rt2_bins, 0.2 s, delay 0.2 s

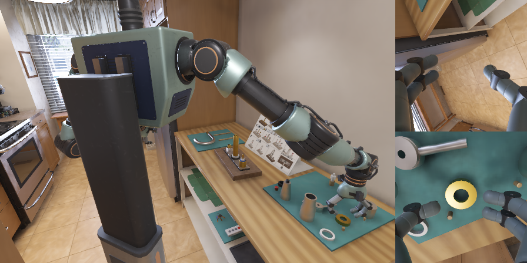R 302 -682 907, 0 0 -100, 33 -94 0, 51, tips 0 -34 132, 12 34 133, -12 34 133. L 458 326 1030, 69 13 -72, -71 -8 -70, 60, tips 0 39 145, 12 -38 147, -12 -38 146. Base. Camera -434 -426 1498, 84 40 -37, 42 -91 -5

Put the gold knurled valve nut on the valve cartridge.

0 128 128 121 128 128 128 152 128 128 128 128 128 128 128 128 128 128 128 128 128 128 128 133 128 128 128 128 128 128 128 128 128 128 128 128
